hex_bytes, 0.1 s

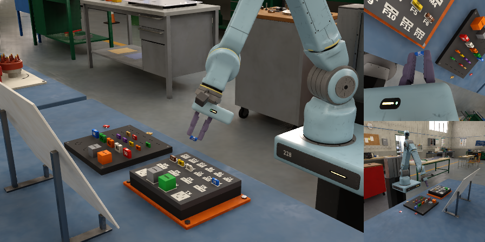R 18 437 1101, -42 86 -27, -91 -42 8, 18. Base. Camera 537, -1 35 94, 100 2 0

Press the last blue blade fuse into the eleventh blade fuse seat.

8277F88027D985A8C5FFE800800800
